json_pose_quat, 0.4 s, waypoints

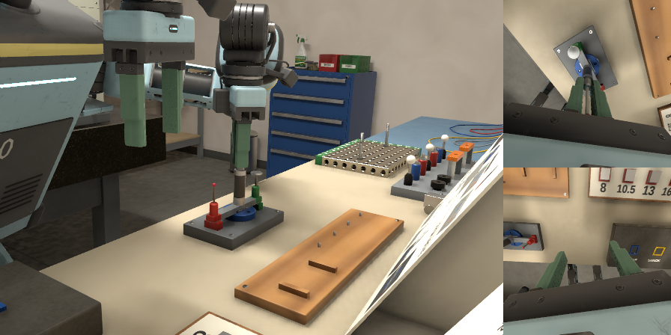R 440 -131 212, 0 0 -100, 0 -100 0, 70. L 455 123 121, -1 0 -100, 54 -84 -1, 13. Camera 696 -588 310, -29 92 -26, 95 31 4
{"right": {"position": [0.440, -0.131, 0.212], "rotation": [0.002, -1.000, 0.002, -0.001], "gripper": 0.070}, "left": {"position": [0.455, 0.123, 0.121], "rotation": [0.002, -0.960, -0.279, 0.003], "gripper": 0.013}}

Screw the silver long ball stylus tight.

{"left": {"rotation": [0.001, -0.999, 0.042, 0.004], "gripper": 0.010}}
